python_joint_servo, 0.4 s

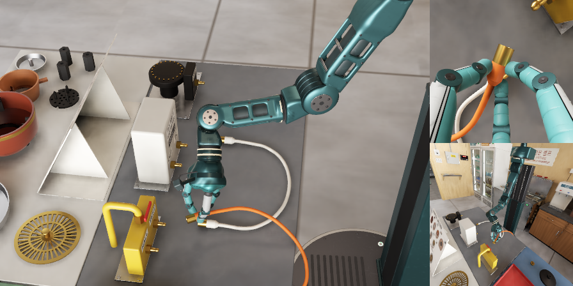R joints -13 22 66 49 -80 78, 514 206 879, 19 18 -96, 27 -95 -13, 18, tips 0 -21 157, 12 7 156, -14 8 156. Torso joints 807. Base. Camera 363 1191 2070, 8 -72 -69, -100 -8 -3
arm.servo_j([-0.232, 0.384, 1.148, 0.847, -1.401, 1.357])
arm.gripper.move(0.018)
arm.move_thumb(0.000, -0.021, 0.157)
arm.move_index(0.012, 0.007, 0.156)
arm.move_middle(-0.014, 0.008, 0.156)
torso.move(0.807)
base.move(0.000, 0.000, 0.000)

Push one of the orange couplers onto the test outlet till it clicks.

arm.servo_j([-0.231, 0.385, 1.147, 0.849, -1.402, 1.356])
arm.gripper.move(0.003)
arm.move_thumb(0.000, 0.010, 0.141)
arm.move_index(-0.004, -0.002, 0.148)
arm.move_middle(-0.002, 0.001, 0.150)
